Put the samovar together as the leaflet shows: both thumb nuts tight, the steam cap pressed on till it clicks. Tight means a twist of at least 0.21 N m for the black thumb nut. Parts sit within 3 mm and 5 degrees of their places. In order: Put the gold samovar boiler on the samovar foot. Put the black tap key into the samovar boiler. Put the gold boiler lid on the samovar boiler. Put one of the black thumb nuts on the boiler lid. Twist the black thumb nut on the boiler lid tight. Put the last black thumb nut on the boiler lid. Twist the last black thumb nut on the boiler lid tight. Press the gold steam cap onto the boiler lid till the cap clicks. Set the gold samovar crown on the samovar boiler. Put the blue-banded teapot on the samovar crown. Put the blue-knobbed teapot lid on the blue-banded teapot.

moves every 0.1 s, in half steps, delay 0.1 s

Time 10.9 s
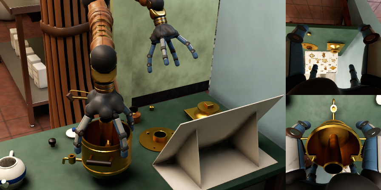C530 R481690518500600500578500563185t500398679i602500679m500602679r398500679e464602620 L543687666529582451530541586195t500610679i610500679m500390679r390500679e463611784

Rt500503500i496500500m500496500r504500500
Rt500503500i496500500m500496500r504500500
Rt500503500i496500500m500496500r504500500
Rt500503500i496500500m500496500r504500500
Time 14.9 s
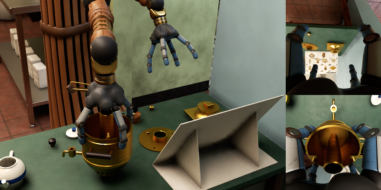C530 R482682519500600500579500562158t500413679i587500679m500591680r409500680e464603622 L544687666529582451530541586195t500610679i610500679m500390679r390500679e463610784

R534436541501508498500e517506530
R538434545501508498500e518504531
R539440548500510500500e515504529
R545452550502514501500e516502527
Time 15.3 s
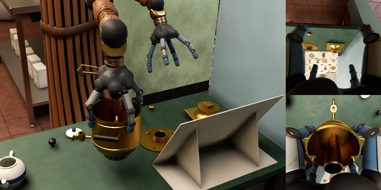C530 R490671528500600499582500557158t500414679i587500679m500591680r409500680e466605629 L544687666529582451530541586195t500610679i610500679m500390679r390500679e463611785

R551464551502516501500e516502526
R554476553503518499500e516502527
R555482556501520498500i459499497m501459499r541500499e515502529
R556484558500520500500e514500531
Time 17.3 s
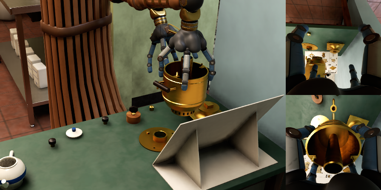C530 R552662585500600500599500488158t500413679i587499679m500591680r409499680e481605662 L544687666529582451530541586195t500610679i610500679m500390679r390500679e463610784

R555490556500514500500e530480521
R555490556500514500500e528480520
R555490556500514500500e531478519
R555490556501514498500i459501497m500459499r541501499e531478519
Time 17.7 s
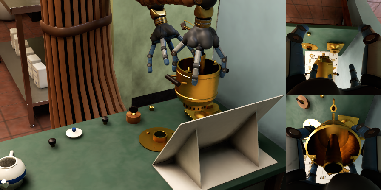C530 R565663597499600500597501477158t500413679i587499679m500591680r409499680e487601667 L544687666529582451530541586195t500610679i610500679m500390679r390500679e463611784

R554490553499514497500e531476519
R552494549498512499500e530476517
R550500548500510500500e530476512
R534508536501508498500e522482506
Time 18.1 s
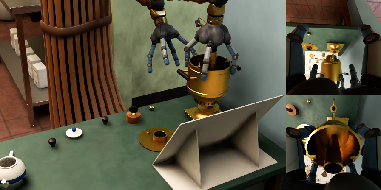C530 R577664608499600500594501467158t500413679i587500679m500591680r409500680e493596671 L544687666529582451530541586195t500610679i610500679m500390679r390500679e463610784

R516510521e510490503
R503504508
hold
hold
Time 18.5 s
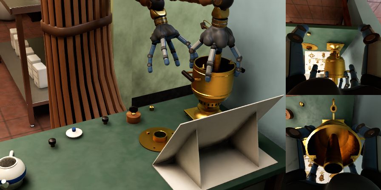C530 R581668612499600500593501464158t500413679i587500679m500591680r409500680e495594672 L544687666529582451530541586195t500610679i610500679m500390679r390500679e463610784

R497488501
hold
R497490501
R497492501
R495494502
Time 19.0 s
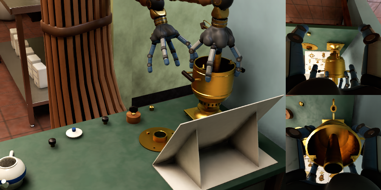C530 R581668612500600500593500464158t500413679i587500679m500591680r409500680e495594672 L544687666529582451530541586195t500610679i610500679m500390679r390500679e463610784

R493496501500498500500
R495498502
R496498503
R497496501498500499500
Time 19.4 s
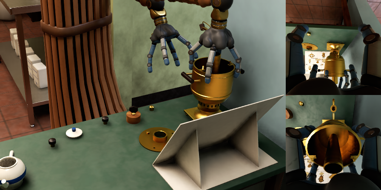C530 R581670612500600500594501465158t500413679i587500679m500591680r409500680e495595672 L544687666529582451530541586195t500610679i610500679m500390679r390500679e463610784

R496496498
R497496501
R497496501
hold
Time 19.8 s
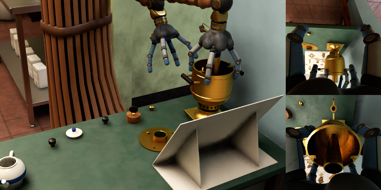C530 R581672612499600500594501465158t500413679i587500679m500591680r409500680e494595671 L544687666529582451530541586195t500610679i610500679m500390679r390500679e463610784

hold
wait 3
R496486498
R495486497
hold
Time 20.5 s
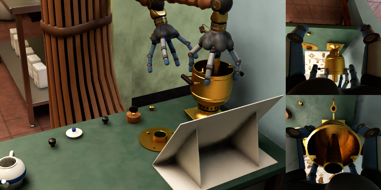C530 R581672612499600500594501465158t500413679i587500679m500591680r409500680e494595671 L544687666529582451530541586195t500610679i610500679m500390679r390500679e463610784

hold
hold
R498492499
R498496499
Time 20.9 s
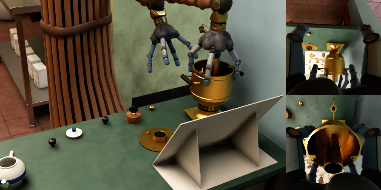C530 R581672612500600500594500465158t500413679i587500679m500591680r409500680e494595671 L544687666529582451530541586195t500610679i610500679m500390679r390500679e463610784

R497498501
R497498501
R496498500
R496496500
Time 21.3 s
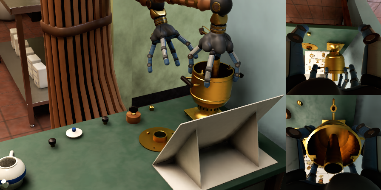C530 R581674612499600500594501465158t500413679i587499679m500591680r409500680e494595671 L544687666529582451530541586195t500610679i610500679m500390679r390500679e463610784

hold
hold
hold
R498504499t500513500i479500500m500479501r521500501
Rt500501500i500500501m500500501r500500501
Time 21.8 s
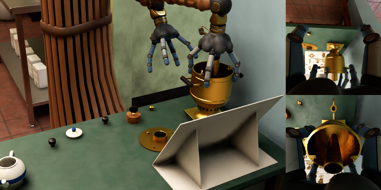C530 R581674612500600500594500465158t500413679i587499679m500591680r409500680e494595671 L544687666529582451530541586195t500610679i610500679m500390679r390500679e463611784

R496502498t500499500i501501500m500501500r499501500
Ri501501500m500502500r499501500
Rt500499500i501500500m500502500r499500500
Rt500498500i501500500m500503500r498500500
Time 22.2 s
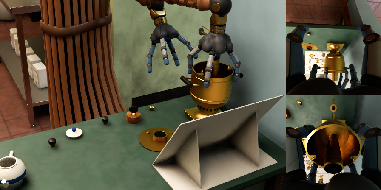C530 R581675612500600500594500465163t500410679i590499679m501593680r407500680e494595670 L544687666529582451530541586195t500610679i610500679m500390679r390500679e463611784

Rt500491500i510500500m500509500r491500500
Rt500483499i518501499m500514499r485500499
Rt500487500i518501499
Rt500494501i509500500
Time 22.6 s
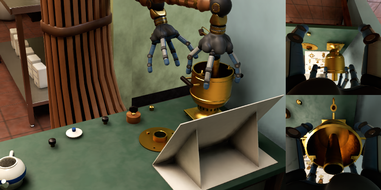C530 R581675612500600500594500465184t500400679i601499679m501603680r397500680e494595670 L544687666529582451530541586195t500610679i610500679m500390679r390500679e463611784

Rt500496500i502500500m499502500r498500500
hold
hold
hold
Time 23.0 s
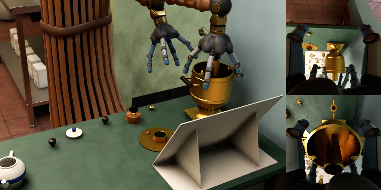C530 R581675612500600500594500465195t500391679i610500679m500610679r390500679e494595671 L544687666529582451530541586195t500610679i610500679m500390679r390500679e463611784

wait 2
R497482501 L495498497501504498500t500494500i494500500m500506500r506500500
R497462501 L489498495502508496500t500489500i489500500m500511500r511500500
R497442501 L486496491503510495500t500489500i488500500m500512500r512500500
R497428501e516486512 L485494490503514495500t500491500i489500500m500511500r511500500
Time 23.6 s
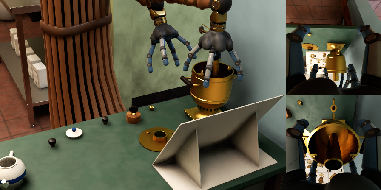C530 R581671612500600500594500465195t500390679i609500679m500610679r390500679e494596671 L543687666529582451533540586186t500603679i603500679m500397679r397500679e464611785

R499420502e521482512 L483494490503516495500t500494500i489500500m500511500r511500500
R499420502 L483494490503516495500t500495500i489500500m500511500r511500500
R498434499 L485496490503512495500t500494500i489500500m500511500r511500500
R496454498 L488496492502508496500t500493500i489500500m500511500r511500500
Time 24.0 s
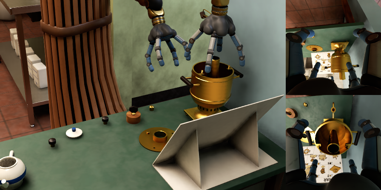C530 R581655612500600499594499465195t500390679i610500679m500610679r390500679e496593674 L540686663527582449544537582161t500593679i589500679m500412679r412500679e466611786

R496478498 L493498497501506498500t500492500i489500500m500511500r511500500
Lt500492500i489500500m500511500r511500500
R497498501 Lt500491500i488500500m500512500r512500500
Lt500491500i488500500m500512500r512500500
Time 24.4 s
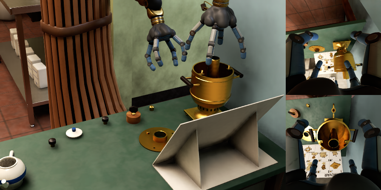C530 R581649612500600500594500465195t500390679i610500679m500610679r390500679e497592674 L539686662526582449548535580138t500583679i575500679m500425679r425500679e467611787

Lt500491500i488500500m500512500r512500500
Lt500491500i488500500m500512500r512500500
L496498498t500489500i488500500m500512500r512500500
Lt500488500i488500500m500513500r513500500
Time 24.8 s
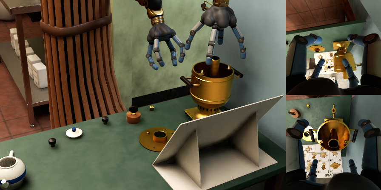C530 R581649612500600500594500465195t500390679i610500679m500610679r390500679e497592674 L539686662526582449548535580112t500571679i560500679m500440679r440500679e467611787

R496500498 L496500498t500488500i489500500m500511500r511500500
Lt500487500i494500500m500506500r506500500
Lt500487500i496500500m500503500r503500500
R497498501 Lt500497499i494500498m500506498r506500498
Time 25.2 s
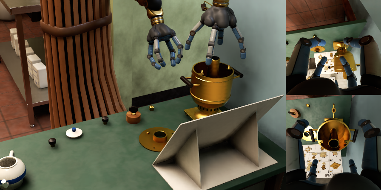C530 R580649612500600500594500465195t500390679i610500679m500610679r390500679e497592674 L538686662526582449548535580082t500555679i547500679m500453679r453500679e467611786

Lt500490496i483500494m500517494r517500494
R495498497500496500500t500507500i494500500m500495500r505500500 L495498496500502500500t500497499i497500499m500503499r503500499
R487496489500490500500t500512500i488500500m500489500r511500500 L491500491501506498500t500490498i492500498m500508498r508500498
R477496482500480500500t500512500i488500500m500489500r511500500 L484500483502510496500t500501502i510500503m500490503r490500503
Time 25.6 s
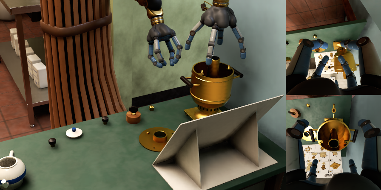C530 R580649612500600500594500466195t500393679i608500679m500608679r392500679e497592674 L538686662526582448548535580061t500544677i536500676m500464676r464500676e467611786

R469498476500470500500t500508500i488500500m500489500r510500500 L478500476503516495500
R465500472500466500500t500505500i488500500m500489500r511500500 L476498471503518495500
R463498471500466500500t500504500i488500500m500489500r510500500 L474498470503518495500
R465498472502464501500t500506500i488500500m500489500r510500500 L475500473503520495500t500501500
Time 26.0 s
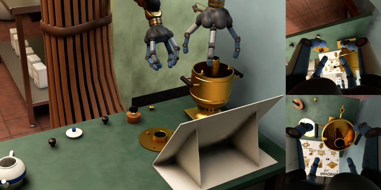C530 R575649607500600499599500486167t500406679i591500679m500593679r407500679e493596671 L534686657523582447558532575070t500545679i545500678m500455678r455500678e471613786

R466498473502464501500t500507500i488500500m500489500r511500500 L474500472503520495500
R466498473500466500500t500508500i488500500m500489500r511500500e486512482 L474500472503518495500
R465496472500466500500t500508500i488500500m500489500r511500500e485512486 L474500472504518495500
R463496471500466500500t500509500i488500500m500489500r511500500e485512481 L475500473504520495500
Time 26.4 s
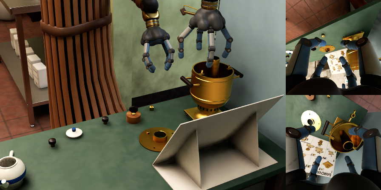C530 R568648601500600500599500514145t500414679i576500679m500579679r421500679e489599667 L529686651519582446569528566072t500546679i546500679m500454679r454500679e475614784

R464496469500466500500t500509500i488500500m500489500r511500500 L475500473502520496500
R465498472500464500500t500509500i488500500m500488500r512500500 L475500473502520496500
R465502472500464500500t500509500i488500500m500488500r512500500 L475502473503520495500
R466506475502466501500t500511500i489500500m500488500r512500500 L474504472503520495500
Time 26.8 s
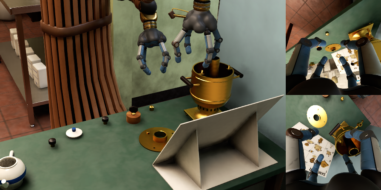C530 R560648594500600499591500540119t500426679i561500679m500565679r434500679e484603663 L523687644513583446580524556072t500546679i546500679m500454679r454500679e480616780

R465512476502466501500t500512500i495500500m500489500r512500500 L476502471503518495500
R467514477500464500500t500512500i496500500m500494500r506500500 L478504472503518495500
R467518477498464499500t500512500m500496500r505500500 L480506473503518495500
R469518476501466498500t500503499i494500499m500494498r506500498 L479508474501520494500
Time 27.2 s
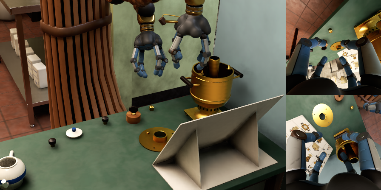C530 R553650589500600500577500564092t500441679i552500679m500552679r448500679e479606658 L518688638509584446588519544072t500546679i546500679m500454679r454500679e485618776

R467518477500466500500t500509497i483500495m500482495r518500495 L479510474501520494500
R467518477500466500500t500504500i501500500m501500500r500501500 L480510473500518496500
R467520477500466500500t500508499i493500498m500493498r507500498e482508491 L480510473500518496500
R467522477500464500500t500500501i508500502m500509502r492500502e484506492 L479512474501520494500
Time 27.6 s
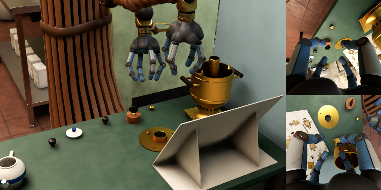C530 R546655584500600500557500582071t500451677i541500676m500541677r459500677e474608655 L514690632505584446594514531072t500546679i546500679m500454679r454500679e489619771

R468522478498464499500 L480512473501520494500
R469520476498466499500i507500502m500507502r493500502 L480512473501518494500
R467518477500466500500 L481512475501518494500
R468518478500464500500 L481512475501518494500
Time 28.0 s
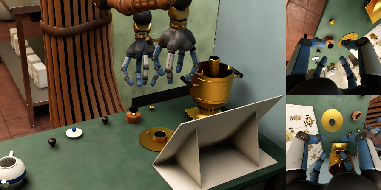C530 R539660578500600500532500595078t500451678i548500678m500549678r452500679e469610653 L509693625501584446598509517072t500546679i546500679m500454679r454500679e493620766

R469518476500464500500 L481510475499518493500
R467518475500466500500 L481510475499520493500
R468518478498466499500 L481510475501520494500
R471516482498470499500 L483506476501516494500
